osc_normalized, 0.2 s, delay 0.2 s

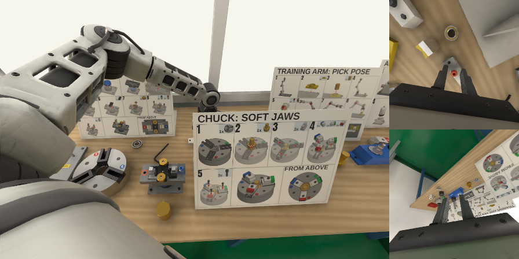R 280 -411 331, 57 0 -82, 0 100 0, 26. L 489 195 33, 0 0 -100, -97 25 0, 30. Base. Head 29 46. Camera 111 39 498, 61 34 -72, 48 -88 0

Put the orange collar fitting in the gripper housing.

[0.000, 0.000, 0.000, 0.000, 0.000, 0.000, 0.52, 0.000, 0.000, 0.024, 0.000, 0.000, 0.000, 1.00, 0.000, 0.000, 0.000, 0.000, 0.000]
